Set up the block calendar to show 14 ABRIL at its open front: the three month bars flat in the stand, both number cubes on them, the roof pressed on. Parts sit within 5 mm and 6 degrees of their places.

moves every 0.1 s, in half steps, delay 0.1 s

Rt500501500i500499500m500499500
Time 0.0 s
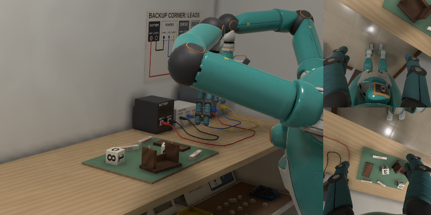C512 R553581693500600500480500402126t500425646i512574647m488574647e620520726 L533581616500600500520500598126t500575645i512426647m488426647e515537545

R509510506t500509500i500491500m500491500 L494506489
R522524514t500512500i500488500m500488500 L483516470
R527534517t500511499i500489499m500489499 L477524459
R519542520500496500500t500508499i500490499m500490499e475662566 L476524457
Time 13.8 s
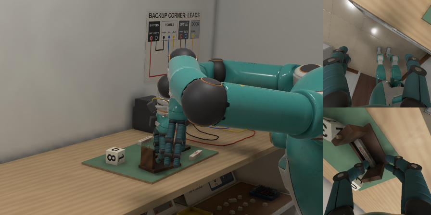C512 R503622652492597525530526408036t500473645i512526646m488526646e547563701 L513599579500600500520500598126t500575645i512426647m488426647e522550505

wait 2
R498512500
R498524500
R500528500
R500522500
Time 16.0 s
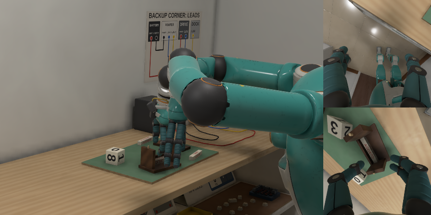C512 R502611654489596524537527411059t500461645i512538646m488538646e548557703 L513599579500600500520500598126t500575645i512426647m488426647e522550505

R487524565507442503500e540498555
R488558563507448503500
R490560543506464503500
R494552519504480503500
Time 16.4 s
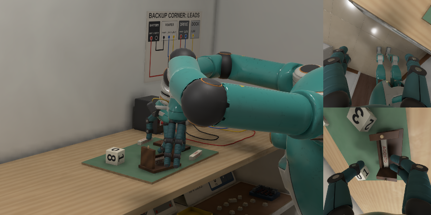C512 R499620666478595523565532431059t500461645i512538646m488538646e556560713 L513599579500600500520500598126t500575645i512426647m488426647e522550505

R499542506
R497528504
R495516505
R495506503
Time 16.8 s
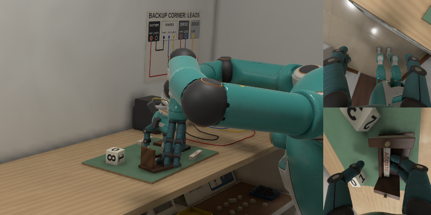C512 R498626668477594523567533433059t500461645i512538646m488538646e556563713 L513599579500600500520500598126t500575645i512426647m488426647e522550505

hold
hold
R507480493t500504500i500496500m500496500
R515456487500502500500t500512500i500488500m500488500
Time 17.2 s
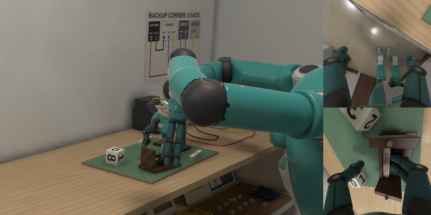C512 R498625667477595523567533433058t500462645i512537646m488537646e556562713 L513599579500600500520500598126t500575645i512426647m488426647e522550505

R513422486
R509404496500500498500t500511500i500489500m500488500
R498424540497494493500t500501500i500499500m500499500
R487464587492488488500t500506499i500496499m500496499e543476539
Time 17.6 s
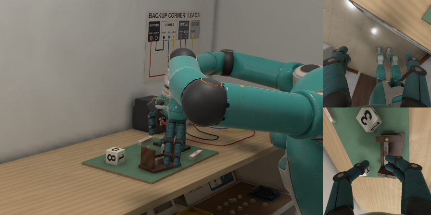C512 R500608668478595522568531433034t500474645i512525646m488525646e558554715 L513599579500600500520500598126t500575645i512426647m488426647e522550505

R478498616490486486500t500504500i500496500m500496500e551492544
R475518619490486486500e544504537
R477528618490484486500t500499501i500500501m500501501
R480528616490484486500t500504499i500497500m500497499
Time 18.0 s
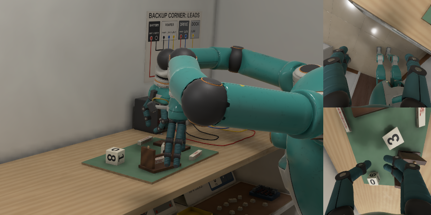C512 R495611693487598513577518439027t500478645i512522646m488522647e568555723 L513599579500600500520500598126t500575645i512426647m488426647e522550505

R479526618490484488500t500500501i500499500m500499500
R482528617490484488500t500504499i500497499m500496499
R483526607492486490500t500499500i500499500m500500501
R484522595494488491500t500499500
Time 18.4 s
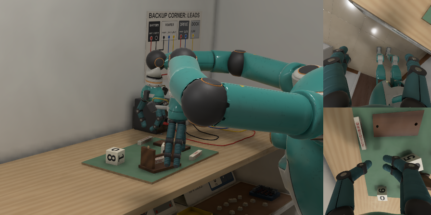C512 R491616718495600504585506447023t500480645i512520646m488520646e568558724 L513599579500600500520500598126t500575645i512426647m488426647e522550505

R488518575495490493500i500501501
R489514557495492495500
R492510539496494497500
R495506527498496498500
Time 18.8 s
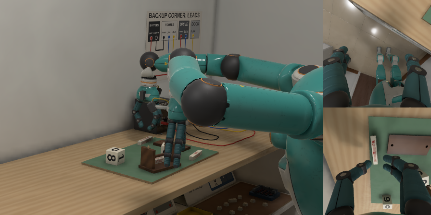C512 R489619731500600499588500453026t500478645i512521647m488521647e563561720 L513599579500600500520500598126t500575645i512426647m488426647e522550505

R497502516
hold
hold
hold
R500520498
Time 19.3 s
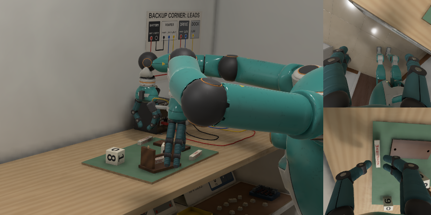C512 R489620732500600500588500453026t500478645i512521647m488521647e562561719 L513599579500600500520500598126t500575645i512426647m488426647e522550506

R500540498
R500552498
R498548500
R500538502
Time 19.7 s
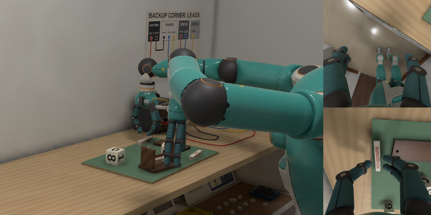C512 R489628732500600500588499453026t500478645i512521647m488521647e562566719 L513599579500600500520500598126t500575645i512426647m488426647e522550505

R500524500
R500512500
hold
hold
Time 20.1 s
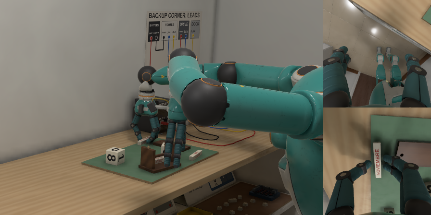C512 R489632732500600500588500453026t500478645i512521647m488521647e562567719 L513599579500600500520500598126t500575645i512426647m488426647e522550505

hold
Rt500508501i500491500m500494500
Rt500510501i500489500
Rt500505500i500494500m500494500
Rt500504499i500495499m500494499
Rt500505498m500497499
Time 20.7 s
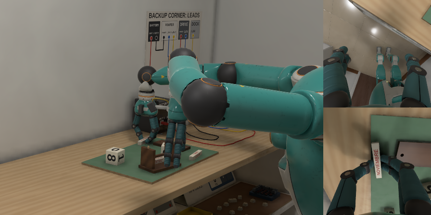C512 R489632732500600500588500453013t500485646i512514647m488516647e562567719 L513599579500600500520500598126t500575645i512426647m488426647e522550505

Rt500510496i500493497m500495498
Rt500515494i500490496m500492497
Rt500514494i500489496m500491496
Rm500490496
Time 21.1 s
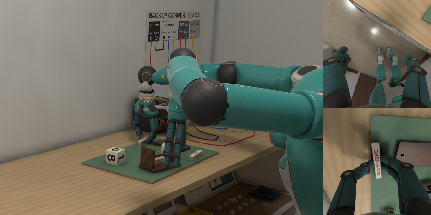C512 R489632732500600500588500453010t500487645i512514647m488515647e562567719 L513599579500600500520500598126t500575645i512426647m488426647e522550505

hold
hold
R503478496i500489495
R505456485500502500500
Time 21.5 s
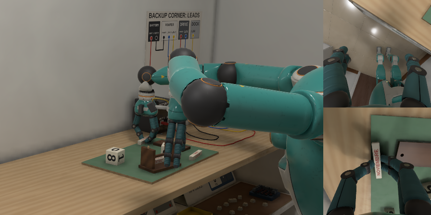C512 R489632732500600500588500453010t500487645i512514647m488515647e562566719 L513599579500600500520500598126t500575645i512426647m488426647e522550505

R513448452500506500500
R524454417500512500500
R528460397500516500500
R529464394500518500500
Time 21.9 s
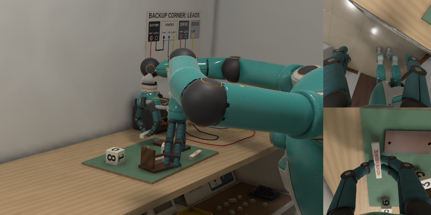C512 R492622720500600500585500448010t500487645i512513646m488515647e568561724 L513599579500600500520500598126t500575645i512426647m488426647e522550505

R529466392498516500500e506474503
R530466388498516500500
R531466390498518498500
R533468390498518498500
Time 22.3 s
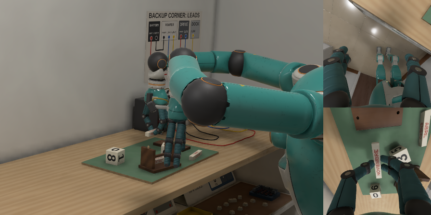C512 R499614696499600500578501438010t500487645i512513646m488515647e568556724 L513599579500600500520500598126t500575645i512426647m488426647e522550505

R532466388498516500500
R532468388498516500500
R532468386500516498500
R532474388500516498500
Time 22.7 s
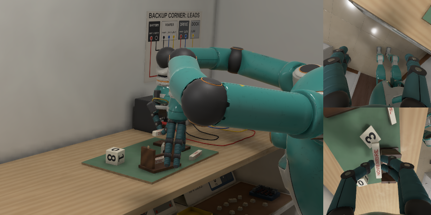C512 R506607672499600500570500428010t500487645i512513646m488515647e563554719 L513599579500600500520500598126t500575645i512426647m488426647e522550505

R526502407498514500500
R519536434498510500500
R512564468498506500500
R506576489
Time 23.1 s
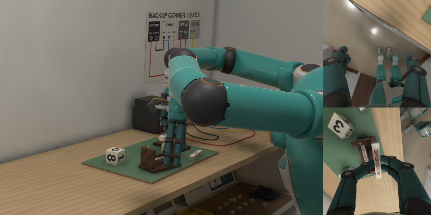C512 R511610655500600500563500422010t500487645i512513646m488515647e557557714 L513599579500600500520500598126t500575645i512426647m488426647e522550505

R500570498e498528500
R498556500500500500500
R498540500
R500524500
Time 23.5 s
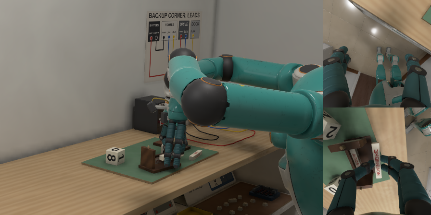C512 R512624654500600500562500422010t500487645i512513646m488515647e556562714 L513599579500600500520500598126t500575645i512426647m488426647e522550505

R500512500
hold
hold
hold
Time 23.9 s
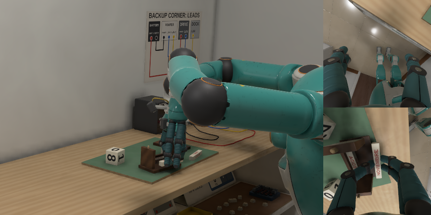C512 R512626654500600500562500422010t500487645i512513646m488515647e556563714 L513599579500600500520500598126t500575645i512426647m488426647e522550505

hold
R492506509498504498500
R485512515496506497500
R484512511496502497500
R487506506498496500500
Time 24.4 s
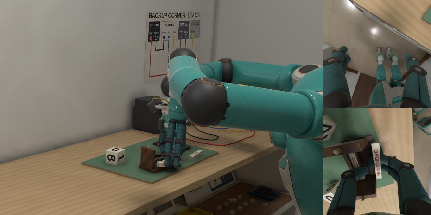C512 R509628656501600498561498421010t500487645i512513646m488515647e557564714 L513599579500600500520500598126t500575645i512426647m488426647e522550505

R489504502498492500500
R493502505500490500500
R495504505500490500500
R497506504500494500500
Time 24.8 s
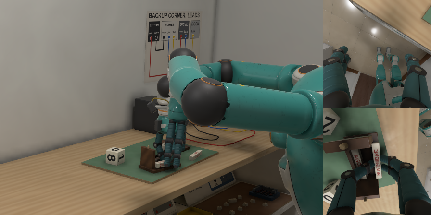C512 R507629657502600498566497425010t500487645i512513646m488515647e556565713 L513599579500600500520500598126t500575645i512426647m488426647e522550505

R500506502
hold
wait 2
Rt500507497i500494498m500495498
Rt500499500i500499500m500499500
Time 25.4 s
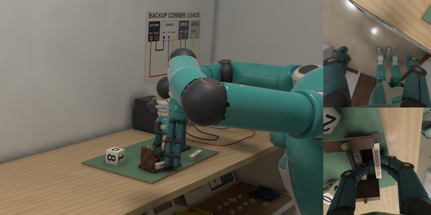C512 R507629657502600498566497425010t500487646i512514646m488515647e557565713 L513599579500600500520500598126t500575645i512426647m488426647e522550505

R500500500500498500500t500498500i500501500m500501500
Rt500498500i500503500m500503500
R500500500500500500500t500498500i500504500m500504500
hold
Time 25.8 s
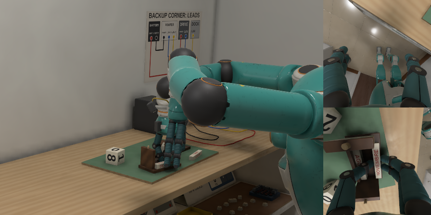C512 R507629657502600498567497426016t500484646i512516647m488517647e557565713 L513599579500600500520500598126t500575645i512426647m488426647e522550505

Rt500498500i500501500m500501500
Rm500499500
R500494500
R500484500
R500478500
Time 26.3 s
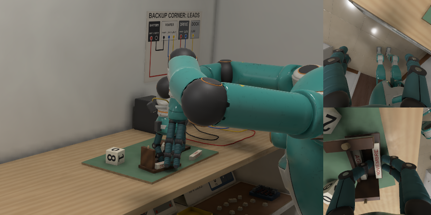C512 R507629657502600498567497426018t500482646i512518647m488518647e557564714 L513599579500600500520500598126t500575645i512426647m488426647e522550505

R500482500
R500490500
hold
hold
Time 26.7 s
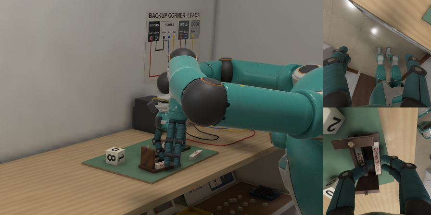C512 R507625657502600498567497426018t500482646i512518647m488517647e557563714 L513599579500600500520500598126t500575645i512426647m488426647e522550505

hold
R495496503514498513500t500492500i500507500m500507500
R493492505528496526500t500484500i500516500m500516500
R495490505533494531500t500481500i500519500m500519500
R495492507531494528500
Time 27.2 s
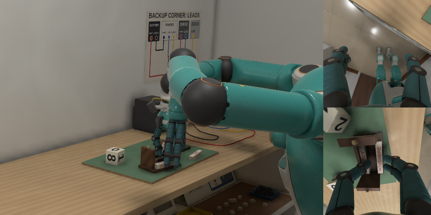C512 R506624658490599510568515428039t500471646i512527647m488527647e555561712 L513599579500600500520500598126t500575645i512426647m488426647e522550505

R495508507522496521500
R493520507512498511500
R489518512
R484508517m500501500
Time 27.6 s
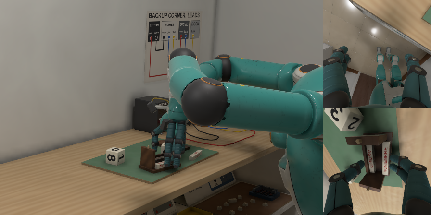C512 R504626660477594523567533433058t500462646i512537647m488537647e554561711 L513599579500600500520500598126t500575645i512426647m488426647e522550505

R482502519
R482500517
R485500513
R488500512
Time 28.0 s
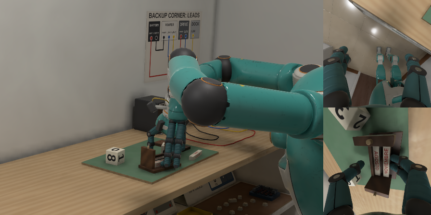C512 R501627664477595523567533433059t500462646i512537647m488538647e555561712 L513599579500600500520500598126t500575645i512426647m488426647e522550505

R493500507
hold
hold
R505480495t500505500m500496500e500482500
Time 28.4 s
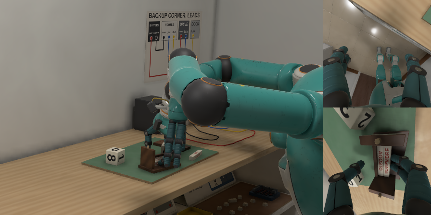C512 R499627665477595523567533433059t500462646i512538647m488538647e555561712 L513599579500600500520500598126t500575645i512426647m488426647e522550505

R512454488t500512500m500488500
R513418486t500512500m500488500
R516402493500498498500t500502499i500497499m500499499
R539426522494488489500t500505498i500490499m500497499
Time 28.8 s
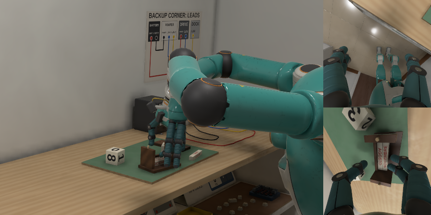C512 R502614663477594523567533433044t500472646i512538647m488528647e556553712 L513599579500600500520500598126t500575645i512426647m488426647e522550505

R565468555490478480500t500503500i500493500m500496500
R581504577486472477500i500489500m500496500
R587526578485468475500i500496500m500496500
R578534570484470477500i500495500m500498500
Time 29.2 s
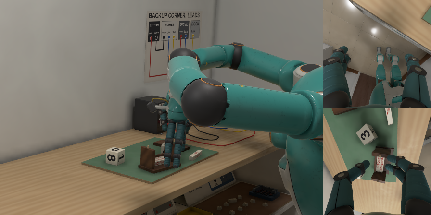C512 R516609675487598513580518443035t500475646i512528646m488526646e573551727 L513599579500600500520500598126t500575645i512426647m488426647e522550505

R568532560485474481500t500503499i500499500m500498500
R554532547489480486500t500500499i500497500m500499500e566492529
R538532534492486490500
R519528518495494495500t500499500
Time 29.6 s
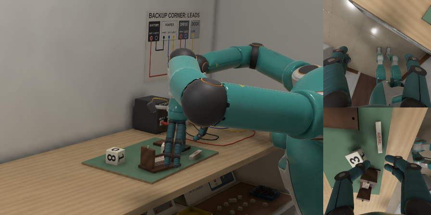C512 R530616686498600502591502458031t500476645i512525646m488524646e588550734 L513599579500600500520500598126t500575645i512426647m488426647e522550505

R507522507496498497500
hold
hold
R500500500
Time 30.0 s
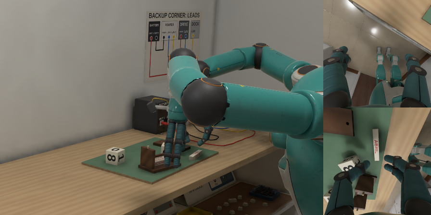C512 R531620688500600500591500460031t500475645i512524646m488524646e589551734 L513599579500600500520500598126t500575645i512426647m488426647e522550505

hold
hold
R498520502
R498540502502500500500
R498550500
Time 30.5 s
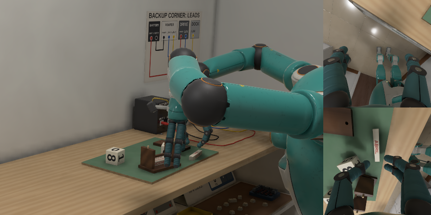C512 R531624688500600500591500459031t500475645i512524646m488524646e588553734 L513599579500600500520500598126t500575645i512426647m488426647e522550505

R498548498
R500536500
R502524502
R502512500
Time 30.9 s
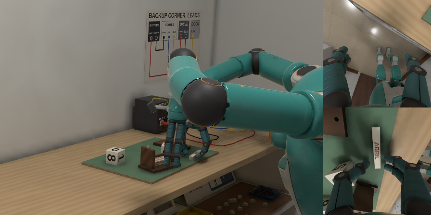C512 R531632688500600500591500459031t500475645i512524646m488524646e587557734 L513599579500600500520500598126t500575645i512426647m488426647e522550505

hold
hold
Rt500503500i500497500m500496500
Rt500511500i500489500m500489500
Ri500489500m500489500
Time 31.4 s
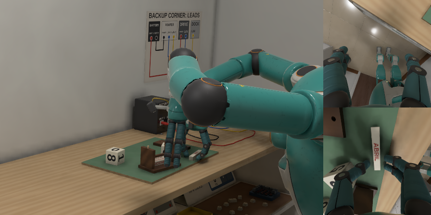C512 R531632688500600501591500459024t500479645i512520646m488520646e587557734 L513599579500600500520500598126t500575645i512426647m488426647e522550505

Rt500503500i500499500m500499500
Rt500504499i500497499m500497499
Rt500508497i500494498m500493498
Rt500513495i500489496m500489496
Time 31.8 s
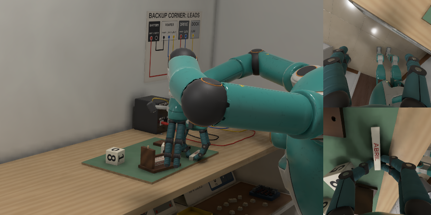C512 R531632688500600501591500459012t500486645i512515646m488514646e587557734 L513599579500600500520500598126t500575645i512426647m488426647e522550505

Rt500511496i500491497
Rm500491497
hold
hold
R500476500498502500500 L496496520507472497500t500492500i500509500m500509500
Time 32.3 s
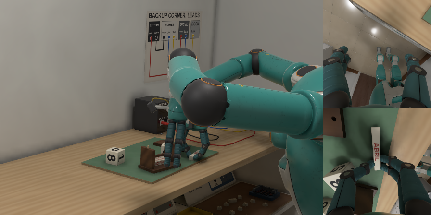C512 R531632688500600501591500459010t500486645i512514646m488514646e587557734 L513599579500600500520500598126t500575645i512426647m488426647e522550505

R496450497498506502500 L492490541514444492500t500488500i500512500m500512500
R483428484490524508500 L491486549518432489500t500489500i500511500m500511500
R469420472481542513500 L490486551517432487500t500491500i500511500m500511500
R458428465475554514500 L491486549515432485500t500493500i500511500m500511500
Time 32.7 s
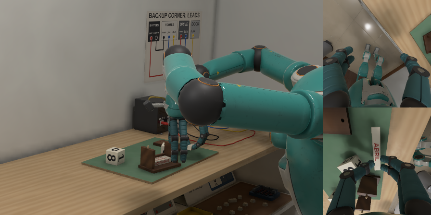C512 R528618685494600494583501444010t500486645i512514646m488514646e589552734 L511596589504599512474489596105t500562646i512440647m488440647e520550509

R452446464471560513500 L489486549516432483500t500494500i500511500m500511500
R450458464466562510500e498490500 L487488548514432480500t500494500i500511500m500511500e496494511
R448464462464562507500e498492500 L487488548515432476500t500494500i500511500m500511500e495494515
R450464462462560505500 L489486549513434474500t500493500i500511500m500511500e493502517
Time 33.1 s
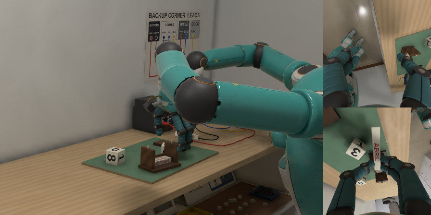C512 R517608676480595476550489414010t500486645i512514646m488514646e589550734 L508593600509596526429488570083t500554646i512454647m488454647e518550512

R453466460459558502500 L489486549512434472500t500492500i500511500m500511500
R452464462457558502500 L489484549510436471500t500491500i500512500m500512500
R453462460455556500500 L489482549510436469500t500491500i500512500m500512500
R453466460454552495500 L489486549510438467500t500491500i500512500m500512500
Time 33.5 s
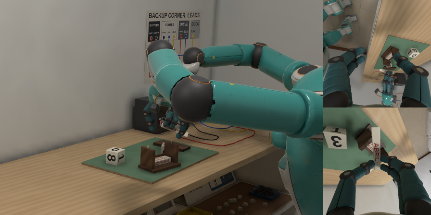C512 R506600667466585460511461409010t500486645i512514646m488514646e587551734 L506590611514591539404502528059t500544646i512468647m488468647e516551517

R453468460452550493500 L491488549509438463500t500490500i500506500m500506500
R461474468459540492500 L489488549508438461500t500489500i500505500m500505500
R470478474467530494500 L489486549508440459500t500488500
R479484482474522495500 L489484549506442456500t500497499i500504499m500504499
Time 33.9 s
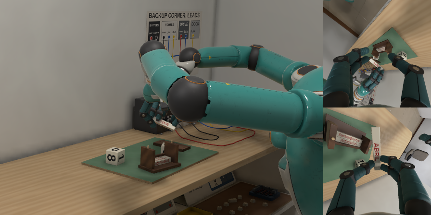C512 R497594660456573448482436425010t500486645i512514646m488514646e584553733 L504587622518583552406530484039t500531646i512475647m488475647e515552521

R486490487484514497500 L489486549507444454500t500490497i500509498m500509498
R493496495492506498500 L489488549505448454500t500496499i500502499m500502499
L491494549505452454500t500490498i500505499m500504499
R500500500 L493500548504458460500t500500501i500496501m500496501
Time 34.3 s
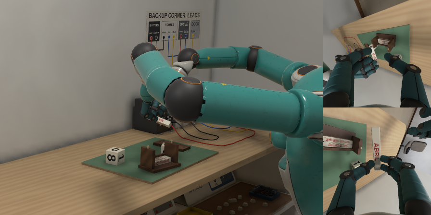C512 R495592658454570445476431432010t500486645i512514646m488514646e584554732 L501584633523574563434560454026t500524644i512480646m488480646e513553527

R500500500500500502500 L498506544502466468500i500496501m500496501
L502508533502480480500
L504510519
L502508509
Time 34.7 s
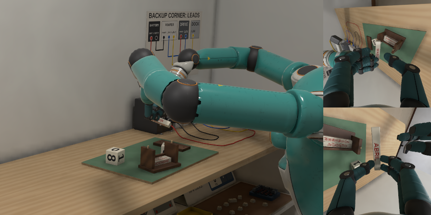C512 R495592658453569445477430432010t500486645i512514646m488514646e584554732 L501586640524570568453569445031t500524645i512477647m488477647e512555531

L502504502500500500500
L500500500
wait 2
L502516513502500498500
L503530525505502497500
